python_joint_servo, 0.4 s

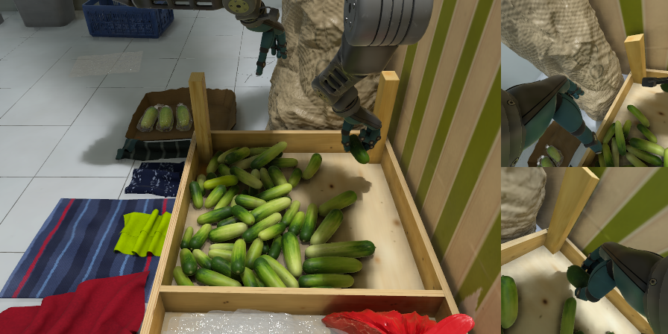R joints -38 22 -26 95 -44 -53 105, 163 -270 178, -4 4 -100, 71 -70 -5, 30, tips 15 23 124, 24 68 125, 6 67 125, -10 41 57. L joints -25 18 -67 116 -51 -76 71, 148 -20 361, 0 0 -100, -100 0 0, 96, tips 15 12 123, 21 -106 124, 4 -106 125, -13 -107 122. Torso joints 5. Base. Camera -684 -504 790, 65 43 -63, 54 -84 -3
right.servo_j([-0.667, 0.378, -0.448, 1.654, -0.765, -0.924, 1.839])
right.gripper.move(0.030)
right.move_thumb(0.015, 0.023, 0.124)
right.move_index(0.024, 0.068, 0.125)
right.move_middle(0.006, 0.067, 0.125)
right.move_ring(-0.010, 0.041, 0.057)
left.servo_j([-0.445, 0.316, -1.165, 2.030, -0.894, -1.331, 1.245])
left.gripper.move(0.096)
left.move_thumb(0.015, 0.012, 0.123)
left.move_index(0.021, -0.106, 0.124)
left.move_middle(0.004, -0.106, 0.125)
left.move_ring(-0.013, -0.107, 0.122)
torso.move(0.005)
base.move(0.000, 0.000, 0.000)

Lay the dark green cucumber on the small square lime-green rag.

right.servo_j([-0.679, 0.371, -0.454, 1.658, -0.784, -0.928, 1.851])
right.gripper.move(0.015)
right.move_thumb(0.016, 0.041, 0.120)
right.move_index(0.023, 0.059, 0.123)
right.move_middle(0.006, 0.058, 0.121)
right.move_ring(-0.010, 0.042, 0.056)
left.servo_j([-0.445, 0.316, -1.166, 2.029, -0.896, -1.331, 1.247])
